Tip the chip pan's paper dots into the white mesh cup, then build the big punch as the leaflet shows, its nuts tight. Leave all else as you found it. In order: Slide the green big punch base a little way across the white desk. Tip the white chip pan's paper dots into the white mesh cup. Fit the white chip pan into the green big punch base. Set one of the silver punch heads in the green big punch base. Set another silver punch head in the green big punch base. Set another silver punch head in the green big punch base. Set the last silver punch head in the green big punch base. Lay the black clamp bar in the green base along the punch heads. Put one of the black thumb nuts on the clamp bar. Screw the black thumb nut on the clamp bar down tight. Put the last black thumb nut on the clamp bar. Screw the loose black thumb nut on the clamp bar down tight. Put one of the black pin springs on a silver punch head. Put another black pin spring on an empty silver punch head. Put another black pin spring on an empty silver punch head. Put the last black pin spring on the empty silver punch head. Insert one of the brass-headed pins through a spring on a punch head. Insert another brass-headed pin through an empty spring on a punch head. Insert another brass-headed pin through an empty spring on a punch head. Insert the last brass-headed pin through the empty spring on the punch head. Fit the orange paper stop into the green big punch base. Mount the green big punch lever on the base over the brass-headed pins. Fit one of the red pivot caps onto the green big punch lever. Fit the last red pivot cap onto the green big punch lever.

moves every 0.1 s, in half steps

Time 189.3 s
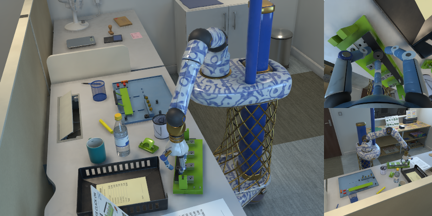C532 R500758540500600500453500588036t500474647i523513647m477513646e528642596

R498498501502390499500
R498500501500390500500
R498500501499390498500
R500498503500388497500
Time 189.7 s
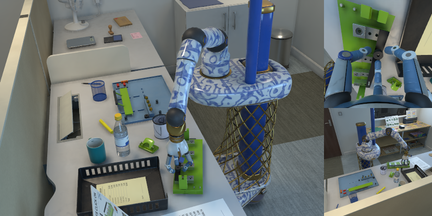C532 R500758540500600500403500526036t500474647i523513647m477513646e522642598

R501500502502388499500
R500500500499390498500
R500500500499388498500
R498500501502390499500
